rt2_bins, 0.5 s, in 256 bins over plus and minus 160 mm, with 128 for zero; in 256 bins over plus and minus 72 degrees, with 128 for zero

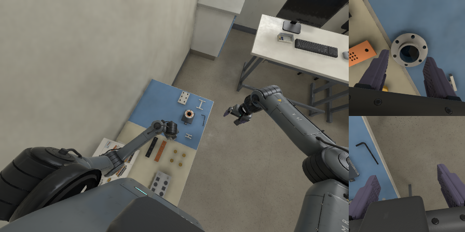R 586 -195 232, 0 0 -100, 0 -100 0, 94. L 331 115 61, 0 1 -100, 87 -50 0, 56. Base. Camera 207 25 933, 29 16 -94, 47 -88 0

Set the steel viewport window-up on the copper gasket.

0 128 128 128 128 128 128 0 130 126 126 128 128 128 103 128 128 128
